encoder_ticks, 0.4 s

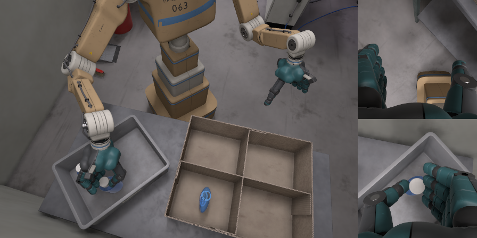R joints 20 59 88 34 -86 127, 567 -647 168, 35 -39 -85, -61 -79 11, 28, tips 0 -30 179, 43 23 183, 14 23 183, -14 23 183, -43 23 183. L joints 32 12 97 13 -110 101, 595 239 103, 26 0 -97, 0 -100 0, 156, tips 0 97 180, 43 -93 183, 14 -93 183, -14 -93 183, -43 -93 183. Torso joints 497. Camera 826 -453 953, -39 20 -90, 50 87 -2
2279,2715,3044,2437,1065,3492,28,0,-30,179,43,23,183,14,23,183,-14,23,183,-43,23,183,2407,2185,3151,2191,793,3195,156,0,97,180,43,-93,183,14,-93,183,-14,-93,183,-43,-93,183,497

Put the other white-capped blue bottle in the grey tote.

2280,2711,3048,2432,1061,3495,13,0,-19,176,43,18,182,14,16,180,-14,16,180,-43,18,182,2407,2185,3151,2191,793,3195,156,0,97,180,43,-93,183,14,-93,183,-14,-93,183,-43,-93,183,497
